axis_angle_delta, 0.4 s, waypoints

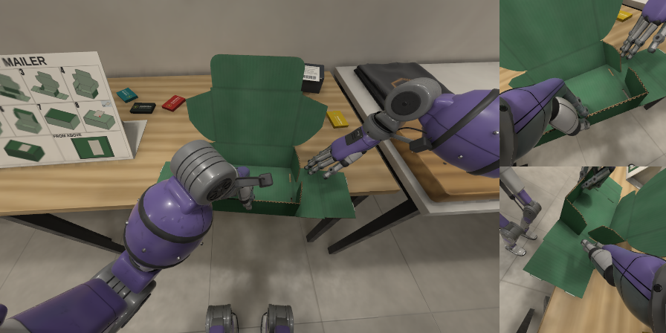R 454 -273 836, -6 -37 -93, 14 92 -37, 29, tips 55 104 74, 27 143 97, 4 153 102, -17 142 101. L 357 3 840, -28 -23 -93, -96 2 28, 0, tips 14 -39 124, 24 -51 126, 2 -54 126, -10 -43 56. Base. Head 0 55. Camera 171 0 1261, 57 0 -82, 0 -100 0

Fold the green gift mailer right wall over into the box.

right position: 1.8 -3.2 -1.4; rotation: 0.99 -0.15 -0.01 17.2; gripper: 2.9; thumb: 0.0 0.0 0.0; index: -0.1 0.0 0.0; middle: 0.0 -0.1 0.1; ring: 0.0 0.3 -0.5
left position: 0.0 0.0 0.0; rotation: 0.37 0.87 0.33 0.3; gripper: 0.0; thumb: 0.9 -3.3 -1.7; index: -0.4 1.4 -0.6; middle: 0.4 1.3 -0.7; ring: 0.0 0.0 0.0
base: 0.0 0.0 0.0
head: 0.2 -0.1
